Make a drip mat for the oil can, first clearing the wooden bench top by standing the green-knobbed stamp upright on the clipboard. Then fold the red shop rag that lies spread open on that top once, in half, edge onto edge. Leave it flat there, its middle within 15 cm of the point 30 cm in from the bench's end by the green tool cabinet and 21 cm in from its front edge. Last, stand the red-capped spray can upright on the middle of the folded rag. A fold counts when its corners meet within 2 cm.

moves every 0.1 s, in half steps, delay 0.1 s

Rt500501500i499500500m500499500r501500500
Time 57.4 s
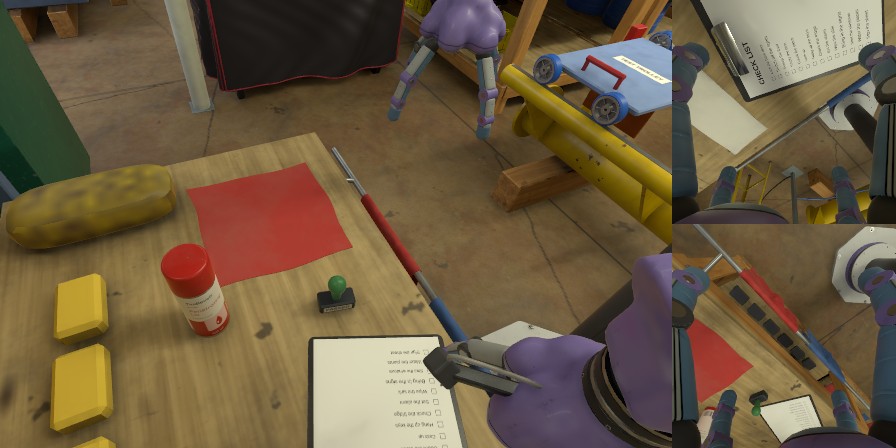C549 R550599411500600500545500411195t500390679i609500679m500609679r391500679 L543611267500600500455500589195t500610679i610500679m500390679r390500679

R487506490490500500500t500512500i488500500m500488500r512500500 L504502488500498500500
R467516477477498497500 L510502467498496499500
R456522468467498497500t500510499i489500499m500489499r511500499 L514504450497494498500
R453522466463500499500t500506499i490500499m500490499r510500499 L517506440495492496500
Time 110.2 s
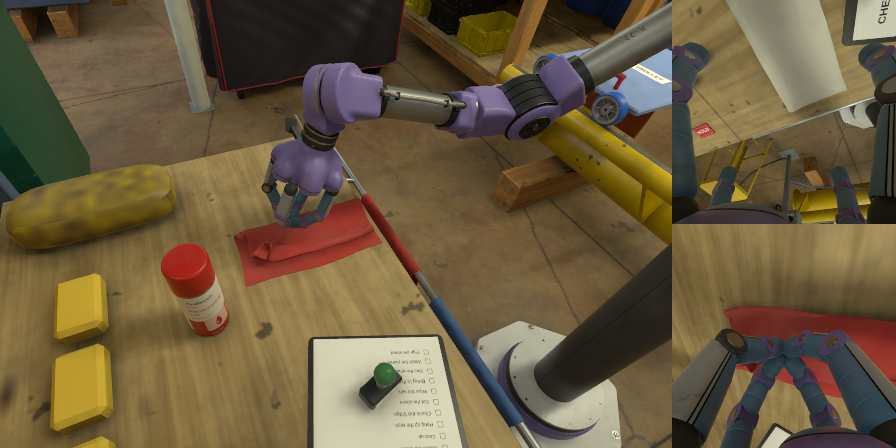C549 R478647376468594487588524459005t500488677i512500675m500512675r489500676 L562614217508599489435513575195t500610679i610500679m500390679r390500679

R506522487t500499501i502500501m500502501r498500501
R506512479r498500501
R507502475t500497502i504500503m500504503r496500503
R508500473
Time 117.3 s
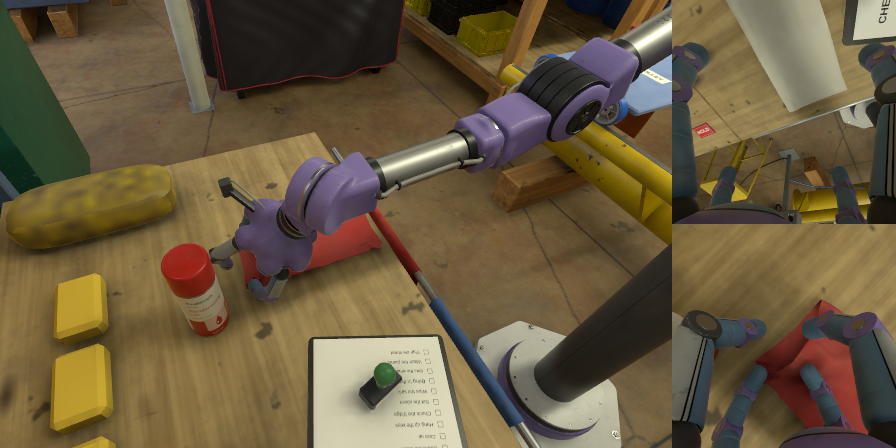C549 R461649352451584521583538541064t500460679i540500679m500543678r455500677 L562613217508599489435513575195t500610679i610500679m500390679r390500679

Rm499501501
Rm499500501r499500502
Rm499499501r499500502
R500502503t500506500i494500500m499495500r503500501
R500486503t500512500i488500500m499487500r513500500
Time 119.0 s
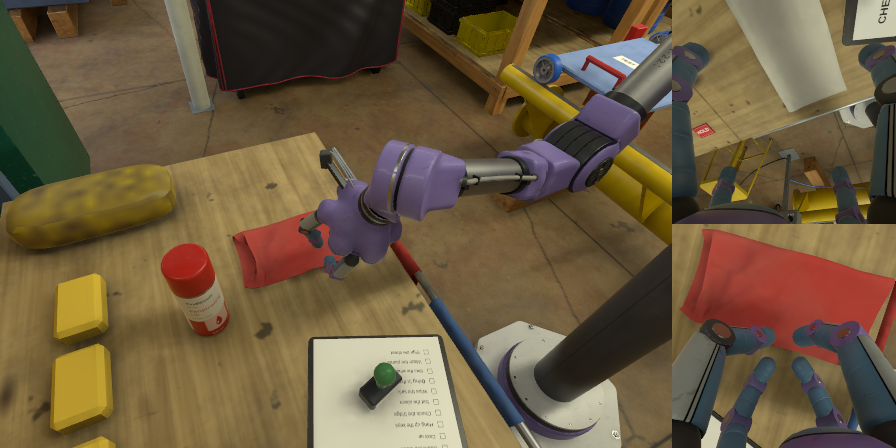C549 R502643357471590532594533492035t500473679i527500679m500527679r472500679 L562613217508599489435513575195t500610679i610500679m500390679r390500679

R584508510496532492500
R566506507498526493500
R545504505498518493500
R524504501499510494500
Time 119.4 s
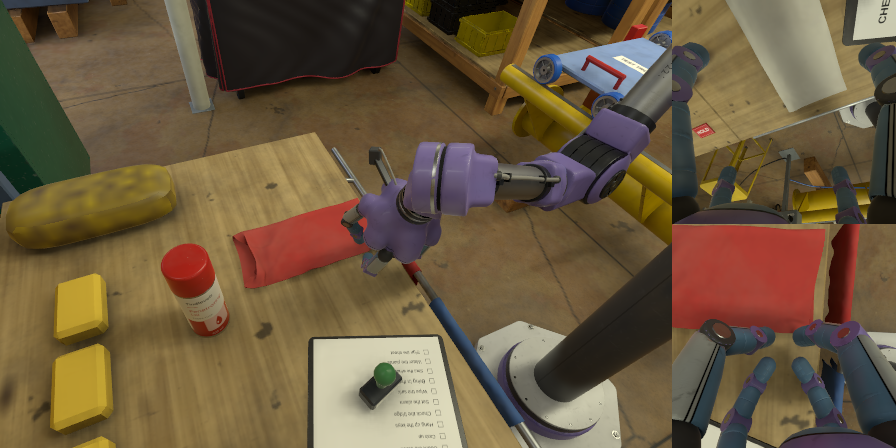C549 R521644359483592534591528469035t500473679i527500679m500527679r472500679 L562613217508599489435513575195t500610679i610500679m500390679r390500679

hold
R501502498501502498500
R500500500
Rt500498500i503500500m500502500r498500500
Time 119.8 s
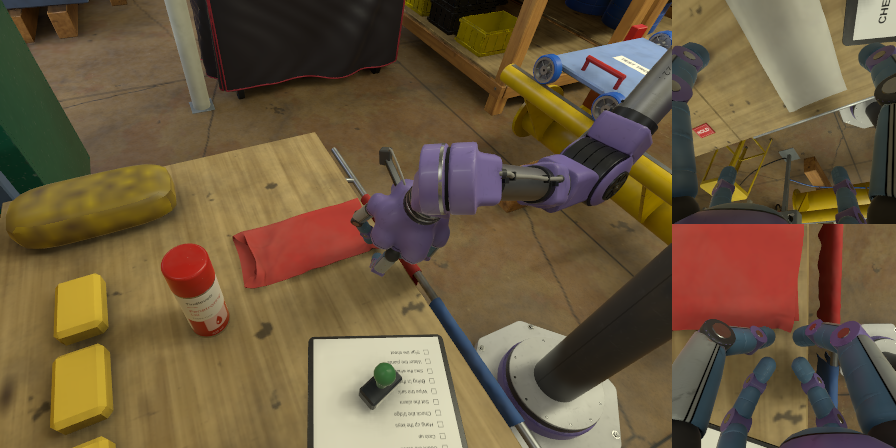C549 R523644359485593535590527466035t500473679i527500679m500527679r472500679 L562613217508599489435513575195t500610679i610500679m500390679r390500679

R491500508498504499500t500486500i514500500m500514500r486500500
R478500521497510500500i514500500m500514500
R471500530497514500500t500490500
R471500533497514500500
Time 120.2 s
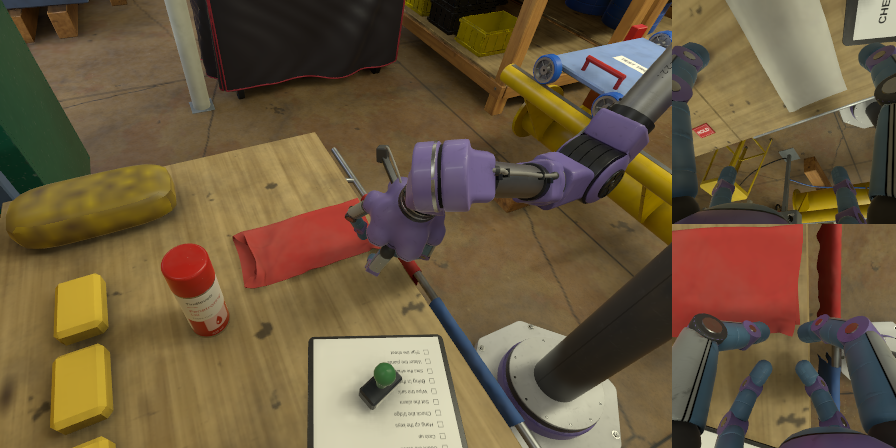C549 R521644362487593535588527461059t500460679i539500679m500539679r461500679 L562613217508599489435513575195t500610679i610500679m500390679r390500679

R468500534496514502500
R468500534496514502500
R472504529497512500500
R481512521497510500500
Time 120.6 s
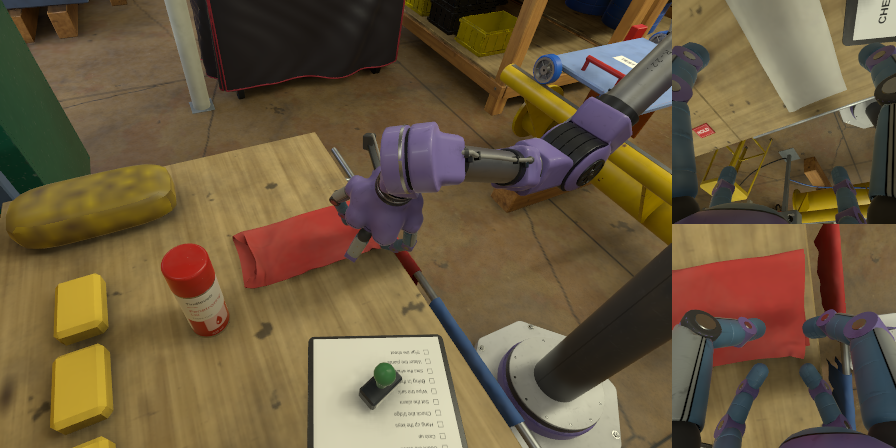C549 R514644369490594534584526452063t500459679i541500679m500541679r459500679 L562613217508599489435513575195t500610679i610500679m500390679r390500679

R488518511499506502500
R494522508
R498522503
R500520500
